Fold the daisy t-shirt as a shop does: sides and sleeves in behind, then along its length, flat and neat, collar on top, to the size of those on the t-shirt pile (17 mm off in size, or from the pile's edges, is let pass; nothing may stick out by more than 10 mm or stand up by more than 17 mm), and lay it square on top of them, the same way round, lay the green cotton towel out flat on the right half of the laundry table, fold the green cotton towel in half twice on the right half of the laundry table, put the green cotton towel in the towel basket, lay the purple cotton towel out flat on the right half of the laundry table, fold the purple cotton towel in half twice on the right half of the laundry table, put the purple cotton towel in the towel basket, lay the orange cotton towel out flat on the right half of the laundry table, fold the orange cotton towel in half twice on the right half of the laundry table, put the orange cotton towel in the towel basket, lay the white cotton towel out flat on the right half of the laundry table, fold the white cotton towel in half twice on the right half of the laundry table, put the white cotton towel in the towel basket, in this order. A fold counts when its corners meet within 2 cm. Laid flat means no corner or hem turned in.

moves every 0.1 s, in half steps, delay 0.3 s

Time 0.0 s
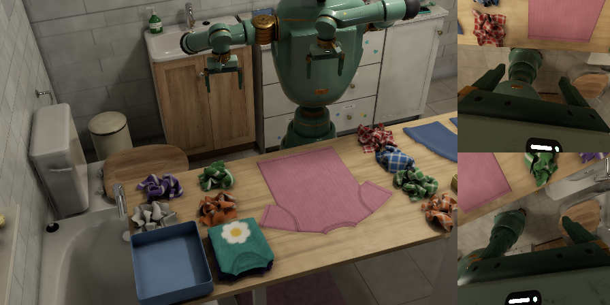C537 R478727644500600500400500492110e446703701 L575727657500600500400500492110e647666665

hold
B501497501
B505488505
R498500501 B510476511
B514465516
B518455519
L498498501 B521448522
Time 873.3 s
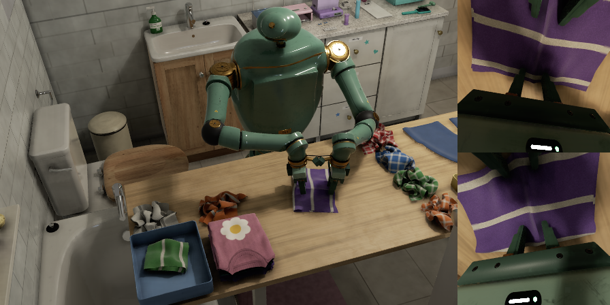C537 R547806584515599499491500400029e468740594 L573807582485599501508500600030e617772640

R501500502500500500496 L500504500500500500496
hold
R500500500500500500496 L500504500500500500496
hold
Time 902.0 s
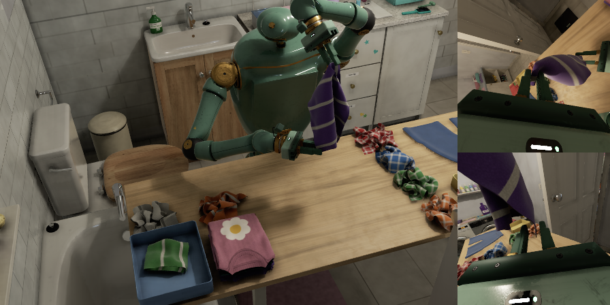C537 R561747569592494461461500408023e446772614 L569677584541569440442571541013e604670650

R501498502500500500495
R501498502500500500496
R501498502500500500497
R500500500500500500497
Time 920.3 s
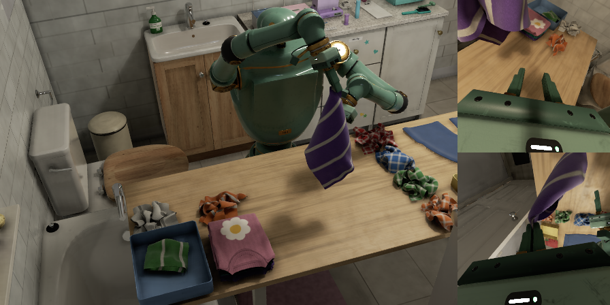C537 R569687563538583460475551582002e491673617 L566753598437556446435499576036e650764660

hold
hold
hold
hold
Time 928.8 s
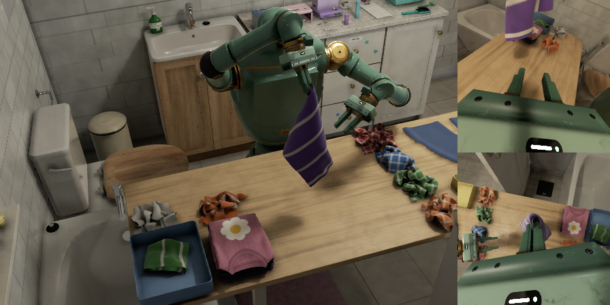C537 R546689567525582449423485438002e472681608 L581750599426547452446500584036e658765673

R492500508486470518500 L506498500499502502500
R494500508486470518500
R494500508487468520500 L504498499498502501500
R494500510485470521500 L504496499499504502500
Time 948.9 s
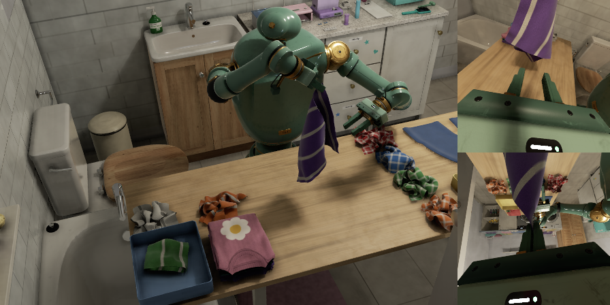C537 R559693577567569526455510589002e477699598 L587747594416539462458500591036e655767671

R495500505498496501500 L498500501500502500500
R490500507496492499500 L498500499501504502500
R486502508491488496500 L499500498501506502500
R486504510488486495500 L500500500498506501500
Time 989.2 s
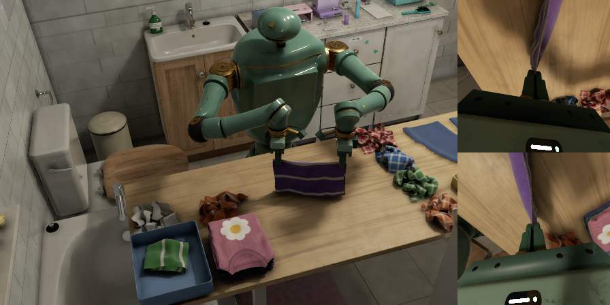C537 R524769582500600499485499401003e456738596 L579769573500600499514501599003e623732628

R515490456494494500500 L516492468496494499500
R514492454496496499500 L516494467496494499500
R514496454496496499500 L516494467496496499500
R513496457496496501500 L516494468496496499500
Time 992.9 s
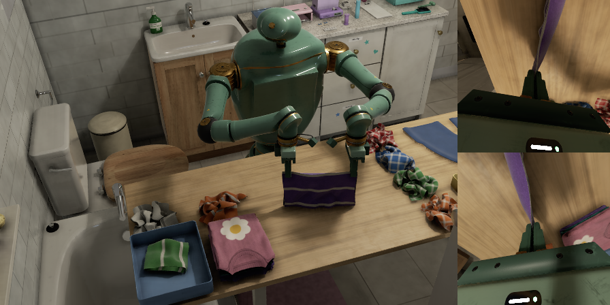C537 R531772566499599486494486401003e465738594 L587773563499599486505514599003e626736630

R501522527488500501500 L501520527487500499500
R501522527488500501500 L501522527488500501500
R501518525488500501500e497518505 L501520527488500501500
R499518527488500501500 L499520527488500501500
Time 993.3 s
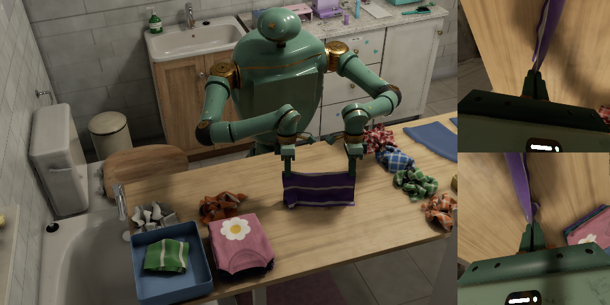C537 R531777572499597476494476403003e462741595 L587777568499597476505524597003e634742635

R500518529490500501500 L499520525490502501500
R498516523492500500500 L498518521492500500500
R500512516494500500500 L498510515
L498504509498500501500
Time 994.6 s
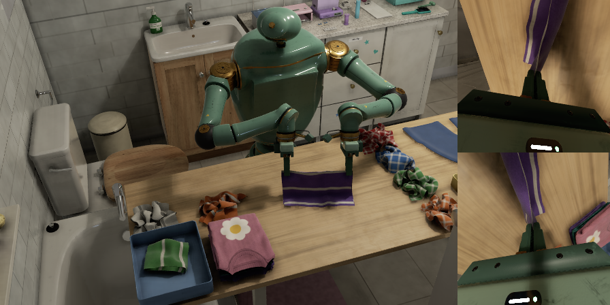C537 R532784581498593463494463407003e462746596 L587785577498593463505537593003e642750643

R501528527486500502500 L502526529486500502500
R499526527485500500500 L502528529485500500500
R500524529485500500500 L503528526485500500500
R500522531486500502500 L503526526485500500500
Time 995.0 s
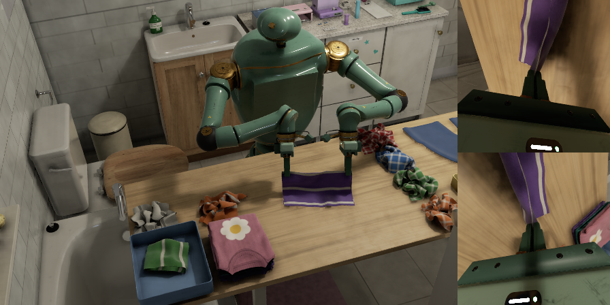C537 R532789585497590456494456410003e463748596 L588789582498590456505544589003e645755648

R502522531486500502500e521514502 L503526526486502502500
R504524528488500501500e521514502 L501526525488500501500
R503526526488500501500e527502499 L499526527485500500500
R501524527485500500500e531486493 L500524529485500500500
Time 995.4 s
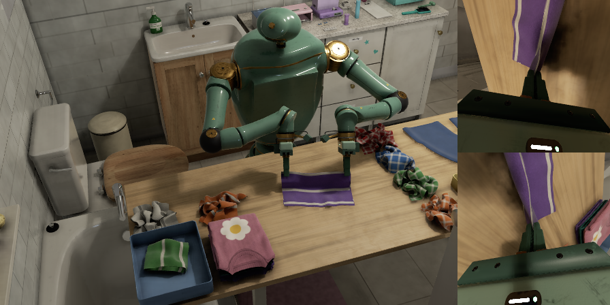C537 R532794591497584446495446416003e465751597 L589795588497584446505554584003e649761656

R502524531485500500500e539478491 L500522531486500502500
R502522531490500501500e545476491 L502520531488500501500
R500518523492500502500e542478493 L503516524492500500500
R500512516494500502500e530482496 L501510518494500500500
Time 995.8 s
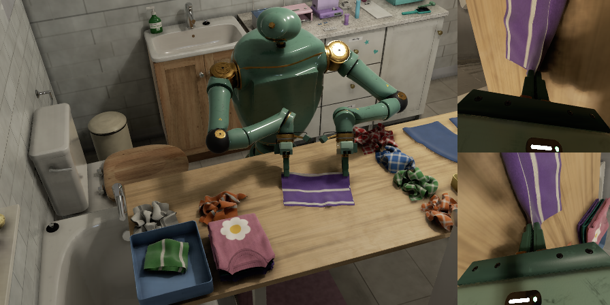C537 R533800597497578438495438422003e471751596 L589801593497579438505562578003e652766664

Re516490500
R499500504 L499500504
hold
hold
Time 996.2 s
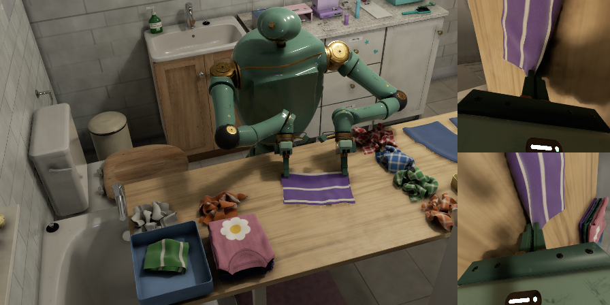C537 R533803601496574433496433426003e479747595 L589804598496575434504567575003e654769670

hold
hold
R500500500500500500521 L501500502500500500521
R501498504502500499500 L499500504
R503496510504500499500 L496498509
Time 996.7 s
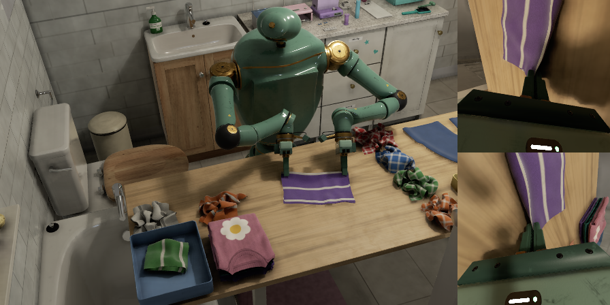C537 R533803602496575434495433426003e480747595 L589804598496575434504567574003e654769671

R502494516504500499500 L497496513502500499500
R503492518506500500500 L499492517
R504490522510500499500 L500488521504500499500
R505488524515500500500 L500486523508500500500
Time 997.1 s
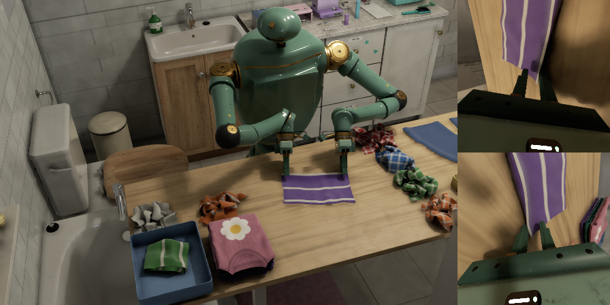C537 R534803603496576435495435424024e480747595 L589804599496575434504566575024e654769671

R502484522516500500500 L502482520510500499500
R501478518518500499500 L501478518510500499500
R500470506523496500500 L501472512516496500500
R498464494525494499500 L499464502525492499500
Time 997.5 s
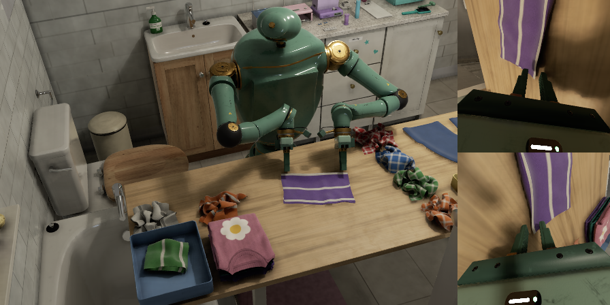C537 R535801607497581441495441419024e481744594 L589801604497577437505563577024e655768671

R497460482525492499500 L498460494527492499500
R497462476522492498500e453502503 L498462492523492500500
R500468479516494500500e468502503 L498468494516494500500
R500478485510496499500 L498478494510496499500
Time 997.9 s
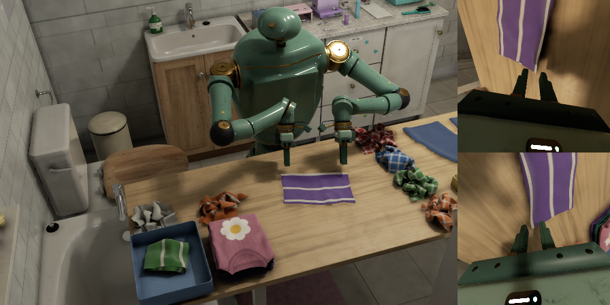C537 R534794608499590456497456410024e475742594 L589795605499585448502552585024e654764666

R502488493 L499488496506498500500
hold
hold
hold
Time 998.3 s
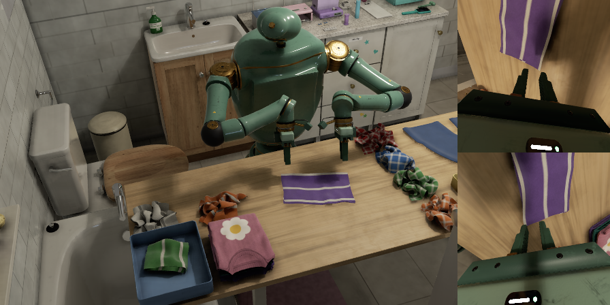C537 R534788604501594466501466406024e468742594 L589789604501590457499543590024e652757657

R501498489502492501528 L498500499501494502528
R504500478504484501500 L496500495503484503500
R508500469504476501500 L495500491505476505500
R513498463506468500500 L493500490507470504500
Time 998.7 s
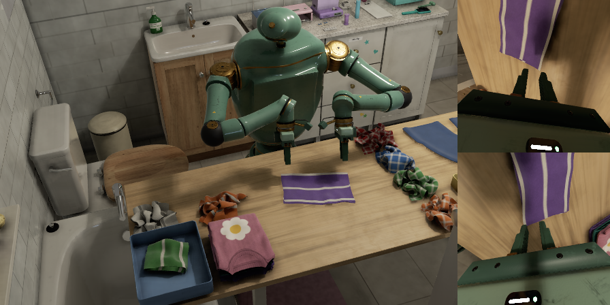C537 R535788604501594466502466406024e468742594 L589789604501591458498542591024e652756656

R514498461508466500500 L493500490510466506500
R514500461506466500500 L491498490508466506500
R514502461506464500500e497534511 L487498491508466506500
R516502462506464500500e503532510 L486500494508468506500
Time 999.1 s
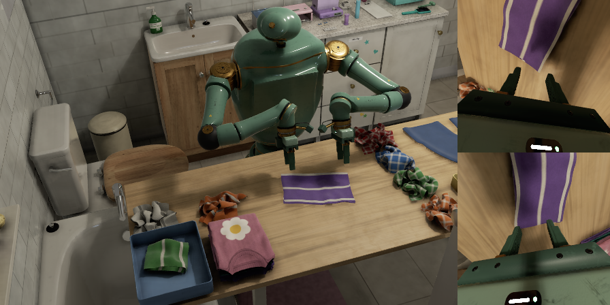C537 R537788596507596472520471406052e464747596 L588789602505593463479537591052e650754652

R517500464506466500500e508524506 L486502494508468506500
R516496468506466500500e512516505 L486502494508468506500
R515496471506466500500e513514503 L484502494510468506500
R515496471506466500500 L479500493508466506500
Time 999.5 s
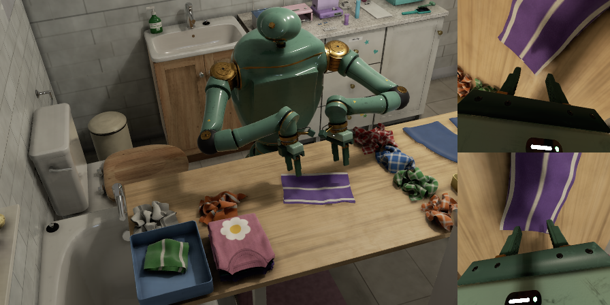C537 R540789588512597480544477413052e463754598 L585789600509595471456530584052e645750646

R515500473507464502500 L479500493507466509500
R516498475507464502500 L480500495505468509500
R516500477505466505500 L479502498503468510500
R518502476505466505500 L479504498501466510500e485502490
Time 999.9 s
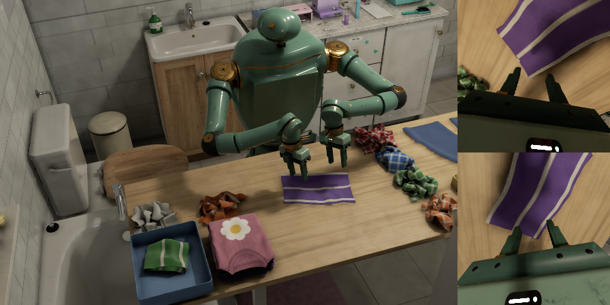C537 R543788581516598489565482426052e466756598 L581790598511597480434523572052e641746640

R523506479505466505500 L477506498501466510500e485504492
R524508481504466505500 L475506499501466510500e483502490
R526510482504466505500 L470508498501466510500
R528512482504466505500 L468510497501466510500
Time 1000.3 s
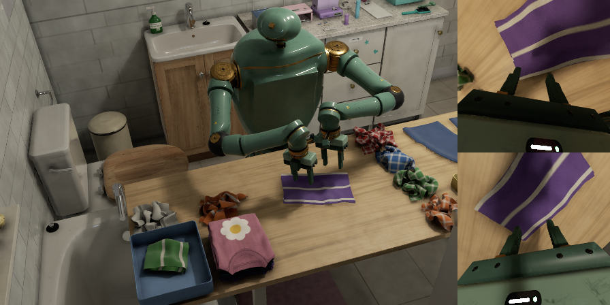C537 R547789576514599499583488445052e473756598 L577791597509598484417516554052e637744637

R530514481504466505500 L468510497499468511500
R530514481504466507500 L466510497499466511500
R529514484504466507500 L463514500501466510500
R529514486504466505500 L461514501501468510500
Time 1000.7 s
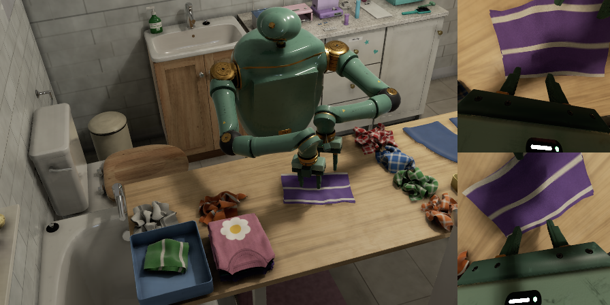C537 R553792571509599506595493468052e483756598 L570793596505599487405509531052e633745635

R522510490503474503500 L468510503500476508500
R514506492501482502500 L478506504500482506500
R505502496498490501500 L488502503
L496500501
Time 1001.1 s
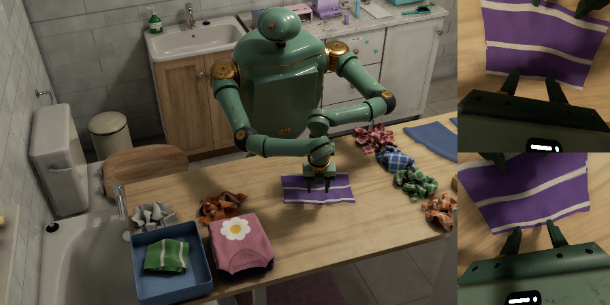C537 R559795568502599512600499492052e496754600 L563796596501599488400502507052e628746633

hold
hold
hold
R501508502 L500508500498500501500
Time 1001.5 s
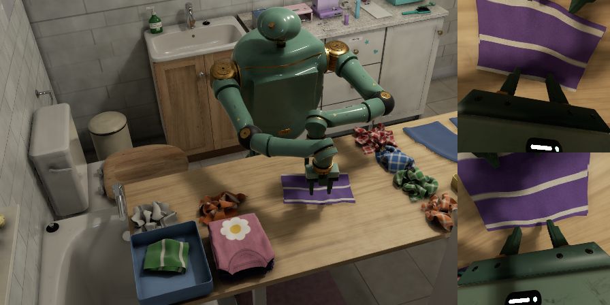C537 R560796567501599512600499499052e500753600 L561797596500599488400500502052e627746632

R501520502501502502500 L500520500
R501532502 L501532498496500501500e501534510
R501538502500504500500 L503538497496502499500
R501532502 L504530499496502499500
R501518502 L501516502
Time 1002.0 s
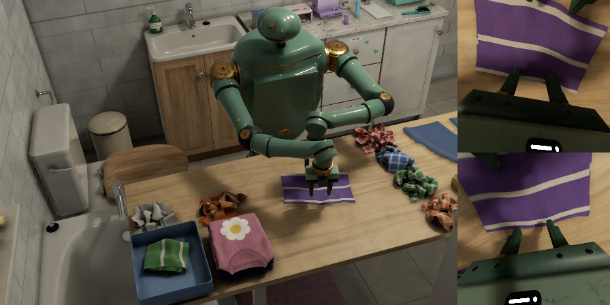C537 R560798567500599512600500498052e501754601 L561799596500599487400500502052e627748633

R501512502 L501512504
R500512500 L501512502
R500510500 L500510500
L500506500
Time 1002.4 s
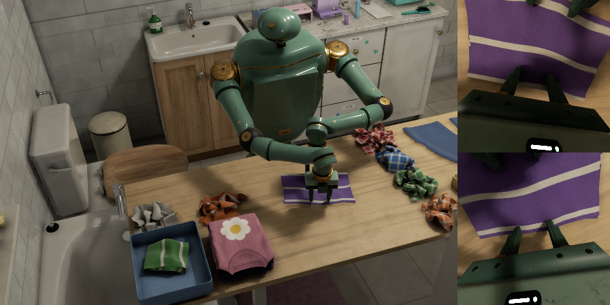C537 R561804567501599512600500496052e501757602 L561805596500599485400500502052e627753634

hold
R500502500
hold
hold
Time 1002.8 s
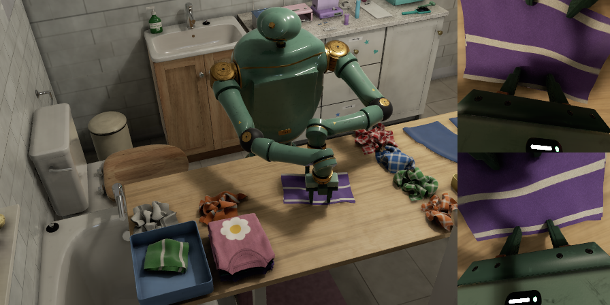C537 R561806567501599512600500496052e502758603 L561807596500599485400500502052e627755635

R498500501501500502496 L500504500500500500496
hold
R498500501500500500496
L501504502500500500496
R498500501500500500496
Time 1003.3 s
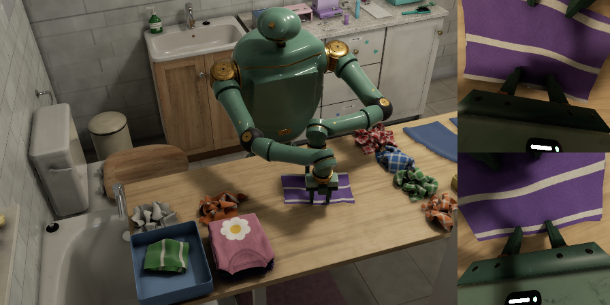C537 R561806567500599512600501496048e502758603 L561807596499599485400500502048e627755635

R500500500 L501504502500500500496
R500500500500500500496
L500504500502500499496
R500500500500500500496
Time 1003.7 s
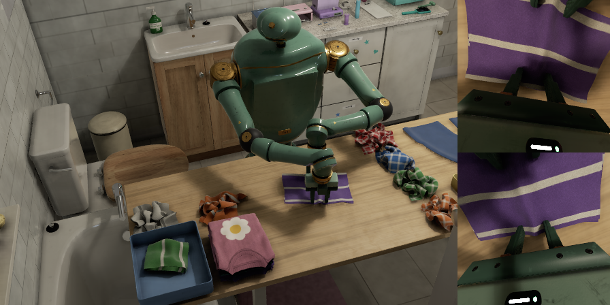C537 R560807567500599512600500496040e501758603 L561807596499599485400500503040e627755635

L501504502500500500496
hold
L499504502500500500497
hold
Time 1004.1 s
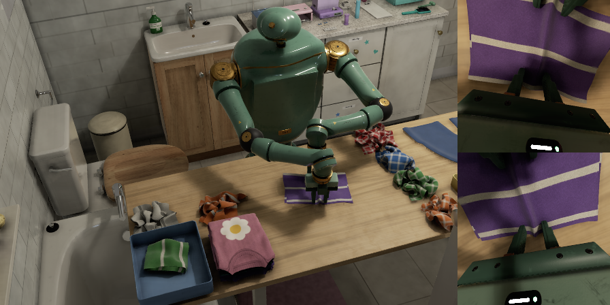C537 R560807567500599512600500496032e502758603 L561807596499599485400500503033e627755635

hold
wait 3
L500504500500500500505
hold
L501504502500500500497
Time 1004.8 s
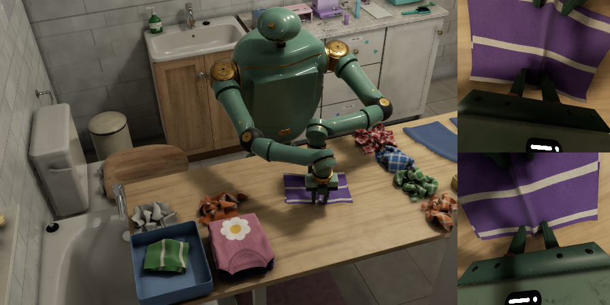C537 R561807567500599512600500496032e502758603 L561807596500599485400500503030e627755635

hold
hold
hold
R498500501500500500496 L498504501500500500496
